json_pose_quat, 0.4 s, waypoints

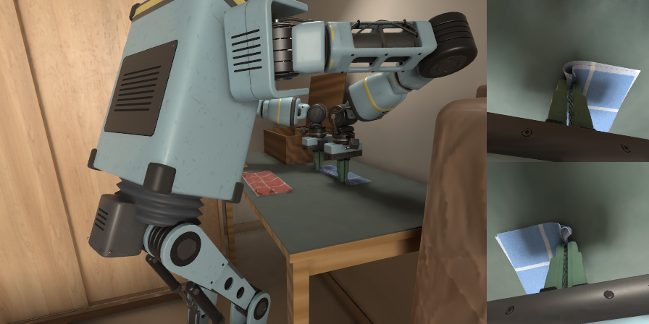R 403 -265 793, 2 -1 -100, -82 57 -3, 3. L 494 -134 793, 3 -2 -100, 82 -57 3, 5. Base. Camera -419 -574 1073, 71 66 -24, 67 -74 -6
{"right": {"position": [0.403, -0.265, 0.793], "rotation": [0.008, -0.465, 0.885, -0.012], "gripper": 0.003}, "left": {"position": [0.494, -0.134, 0.793], "rotation": [0.016, 0.886, 0.464, 0.007], "gripper": 0.005}, "base": [0.000, 0.000, 0.000]}

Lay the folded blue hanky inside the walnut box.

{"right": {"position": [0.405, -0.267, 0.794], "rotation": [0.009, -0.465, 0.885, -0.016], "gripper": 0.005}, "left": {"position": [0.496, -0.134, 0.793], "rotation": [0.014, 0.885, 0.466, 0.008], "gripper": 0.007}}
